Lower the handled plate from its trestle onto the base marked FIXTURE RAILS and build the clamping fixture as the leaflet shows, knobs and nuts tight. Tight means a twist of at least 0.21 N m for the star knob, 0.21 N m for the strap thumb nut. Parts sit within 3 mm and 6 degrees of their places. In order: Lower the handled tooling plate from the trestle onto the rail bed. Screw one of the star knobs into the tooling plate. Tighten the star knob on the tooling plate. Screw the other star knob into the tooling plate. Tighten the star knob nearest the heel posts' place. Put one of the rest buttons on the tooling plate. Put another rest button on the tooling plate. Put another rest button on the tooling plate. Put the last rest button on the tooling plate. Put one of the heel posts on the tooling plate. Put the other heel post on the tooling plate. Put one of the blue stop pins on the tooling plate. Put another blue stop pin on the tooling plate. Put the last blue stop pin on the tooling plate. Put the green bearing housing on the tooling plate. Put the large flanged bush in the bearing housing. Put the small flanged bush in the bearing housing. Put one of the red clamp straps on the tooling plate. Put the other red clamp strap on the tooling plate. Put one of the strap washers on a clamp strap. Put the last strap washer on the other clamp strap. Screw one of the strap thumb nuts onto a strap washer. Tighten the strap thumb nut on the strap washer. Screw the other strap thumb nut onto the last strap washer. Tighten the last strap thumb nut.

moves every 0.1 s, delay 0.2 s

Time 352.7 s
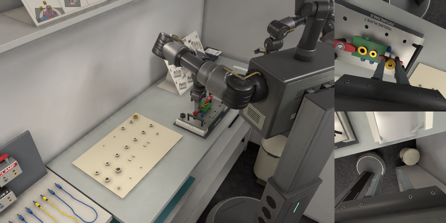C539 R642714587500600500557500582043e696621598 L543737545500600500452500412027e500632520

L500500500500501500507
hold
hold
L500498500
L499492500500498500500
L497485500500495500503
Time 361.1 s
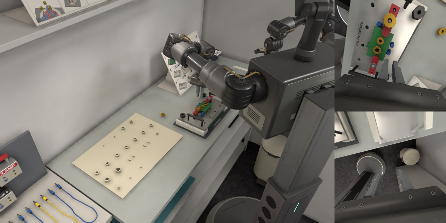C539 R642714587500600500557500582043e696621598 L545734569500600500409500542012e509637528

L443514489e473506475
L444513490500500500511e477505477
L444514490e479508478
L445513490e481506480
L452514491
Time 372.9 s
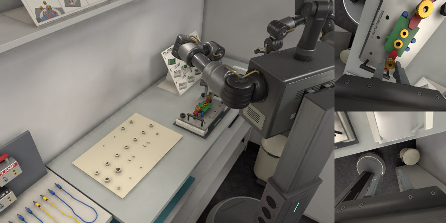C539 R642714587500600500557500582043e696621598 L562736572500600500409500542027e521640536

L500499500500561500500
L500499500500560500500
L500499500500561500500e508484502
L500499500500560500500
L500499500500560500500
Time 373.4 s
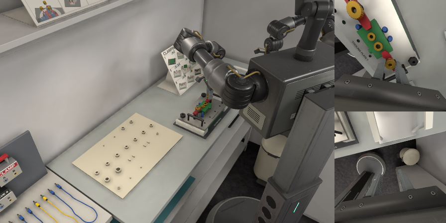C539 R642714587500600500557500582043e696621598 L562736572500600500490500600027e524634537

L500499500500560500500e505492501
L500499500500560500500
L500499500500560500500e500500500
L500499500501560500500
L500499500500561500500e498500499
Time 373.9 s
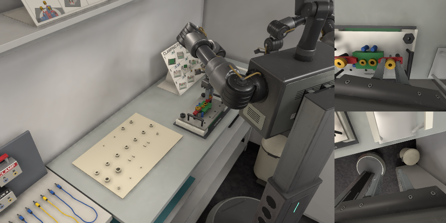C539 R642715587500600500557500582043e696621598 L562736572500600499580500559027e527628538

L500499500500560500500e500500500
L500499500500560500500e500500500
L500499500500560499500e500499500
L500499500500561500500e500499500
L500499500500561500500e497502499
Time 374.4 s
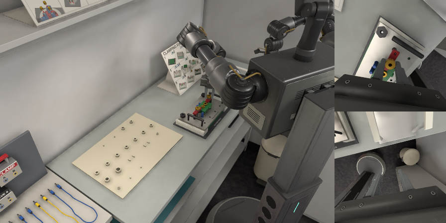C539 R642714587500600500557500582043e696621598 L562737572500600500592500462027e527628538

L500499500500561500500
L500499500500560499500e500500500
L500499500500560500500e500499500
L500499500500561500500e500500500
L500499500500553500514
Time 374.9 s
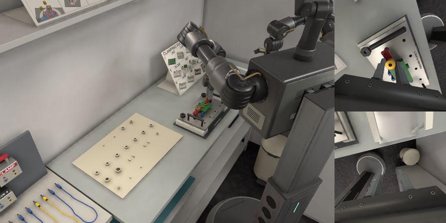C539 R642714587500600500557500582043e696621598 L561737572500600500514500401027e527628538

L500499500500514500506
L500499500500471500500
L500500499500445500500
L500501499500440500500
L500501500500439500500
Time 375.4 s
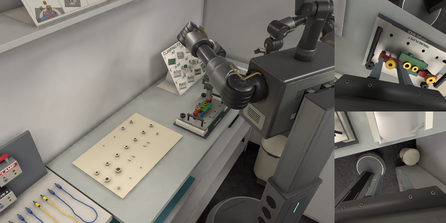C539 R642714587500600500557500582043e696621598 L562736572500600500469500405033e527628538

L500500500500440500500
L500500500500440500500
L500500499500440500500
L500500499500440500500
L500500500500439500500
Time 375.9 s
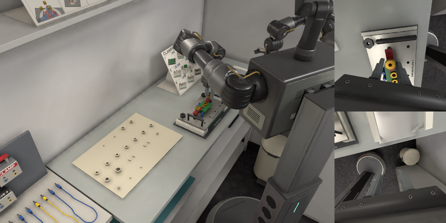C539 R642714587500600500557500582043e696621598 L562736572500600500566500425033e522636537

L500500500500440500500
L500500500500439500500e499502500
L500500499500439500500
Re499499499 L500499500500440500500e501498501
Re500500499 L500500499500440500500e500501500
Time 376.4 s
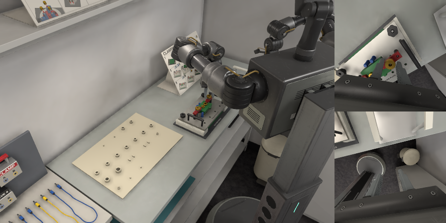C539 R642714587500600500557500582043e696621598 L562737572500600500598500519033e520642535

Re499500499 L500500500500440500500e502497501
L500500500500439500500e500500501
L500500500499439500500e500503501
L500500500500439500500e500501500
L500500500500440500500e500500500
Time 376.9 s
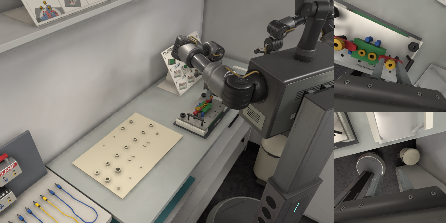C539 R642714587500600500557500582043e696620598 L561737572500600500534500594033e520642536

L500499500500440500500e500498501
Re499500500 L500500499500439500500e500502500
L500500500500439500500e500499501
L500500500500439500500e500501500
Re500500500 L500499500500439500500e500499500
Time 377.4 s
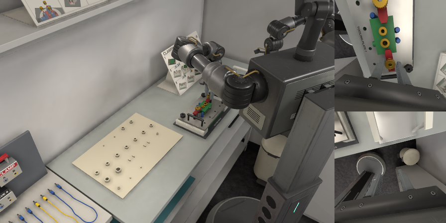C539 R642714587500600500557500582043e696620598 L562736572500600500436500576033e520642536

L500500499500444500500e500499500
L500500499500462500500
hold
hold
hold
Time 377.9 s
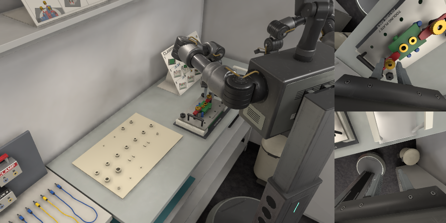C539 R642715587500600500557500582043e696621598 L561737572500600500400500494033e520642536

hold
L500500500500523500486
L500500500500546500500
L500500500500560500500e504487502
L500500500500560500500
L500500500500561500500e508484503
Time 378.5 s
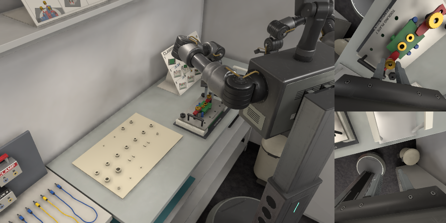C539 R642714587500600500557500582043e696621598 L562736572500600500402500520028e520641536

L500500500500561500500
L500500500500560500500
L500500500500561500500e508485502
L500500500500561500500
L500500500500561500500
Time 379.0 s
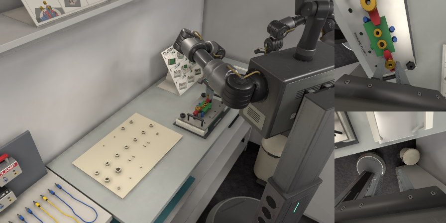C539 R642715587500600500557500582043e696620598 L562737572500600500468500595027e523634537

L500500500500560500500
L500500500500561500500e504494501
L500500500500560500500e500500500
L500500500500561500500
L500500500500561500500e500500500
